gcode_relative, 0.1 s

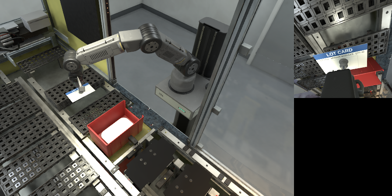R 584 -255 146, 0 1 -100, -100 7 0, 0. Base. Camera 887 472 922, -50 -45 -74, -70 71 4

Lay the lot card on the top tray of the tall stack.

G91 G1 X-9.9 Y-27.5 Z2.6 A0.2 B-0.5 C1.4 S0.0
